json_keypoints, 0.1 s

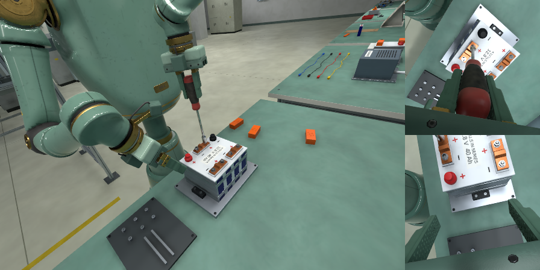R 346 -170 200, 1 50 -86, 100 -1 0, 94. L 297 0 307, 7 0 -100, 91 41 7, 29. Base. Camera 680 -335 504, -61 55 -57, 73 66 -15
{"right": {"points": [345.0, -230.2, 303.2, 288.9, -169.0, 199.5, 403.1, -170.5, 199.7]}, "left": {"points": [288.2, 0.2, 426.7, 319.4, 10.3, 308.7, 274.4, -10.1, 305.4]}, "base": [0.0, 0.0, 0.000]}

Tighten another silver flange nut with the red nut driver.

{"right": {"points": [345.2, -230.4, 303.2, 289.1, -169.1, 199.4, 403.3, -170.7, 199.6]}, "left": {"points": [285.5, -0.1, 425.8, 314.8, -1.4, 307.8, 275.1, 0.4, 304.6]}}
